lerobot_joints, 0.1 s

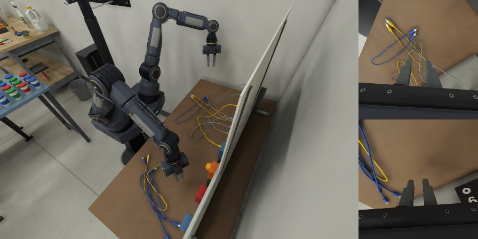R joints -21 42 -31 91 -13 37 37, 562 -252 913, 23 -14 -96, 51 86 -1, 16. L joints 80 12 49 87 -9 74 -89, 379 464 1057, 17 -25 -95, 83 55 0, 25. Torso joints 513. Base. Camera 753 -469 1652, -39 53 -76, 85 53 -6
{"right_j1.pos": -21.1, "right_j2.pos": 41.7, "right_j3.pos": -30.6, "right_j4.pos": 91.5, "right_j5.pos": -12.8, "right_j6.pos": 37.0, "right_j7.pos": 37.1, "right_grip.pos": 14, "left_j1.pos": 79.8, "left_j2.pos": 12.0, "left_j3.pos": 49.1, "left_j4.pos": 87.1, "left_j5.pos": -8.9, "left_j6.pos": 74.0, "left_j7.pos": -88.6, "left_grip.pos": 22, "t1.pos": 512.6, "forward.pos": 0.0, "left.pos": 0.0, "turn_left.pos": 0.0}

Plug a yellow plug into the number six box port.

{"right_j1.pos": -12.2, "right_j2.pos": 42.4, "right_j3.pos": -28.5, "right_j4.pos": 88.0, "right_j5.pos": -9.8, "right_j6.pos": 39.3, "right_j7.pos": 32.4, "right_grip.pos": 14, "left_j1.pos": 79.8, "left_j2.pos": 12.0, "left_j3.pos": 49.1, "left_j4.pos": 87.1, "left_j5.pos": -8.9, "left_j6.pos": 74.0, "left_j7.pos": -88.6, "left_grip.pos": 22, "t1.pos": 512.5, "forward.pos": 0.2, "left.pos": 0.1, "turn_left.pos": 0.0}
